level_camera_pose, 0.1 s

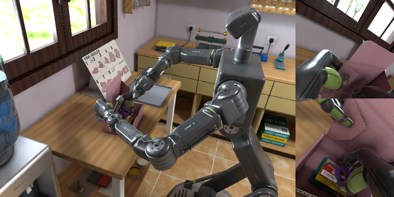R -85 746 1080, 0 100 0, -96 0 29, 39, tips 15 19 125, 21 73 126, 5 73 126, -13 67 122, -28 69 109. L -169 650 1028, 16 32 93, 95 21 -24, 2, tips 13 -40 123, 18 -56 125, 3 -56 124, -13 -55 122, -27 -57 109. Base. Camera 1644, 3 52 86, 100 -5 0
R479687520500600500404500529039t500500500i500500500m500500500r500500500l500500500 L458663507516532593595521476002t500500500i500500500m500500500r500500500l500500500 B500500500

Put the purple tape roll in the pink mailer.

R479689520500600500404500529025t501512498i500493499m499495499 L458663507516532593595521477000t502474488i501517492m501507496r500504498
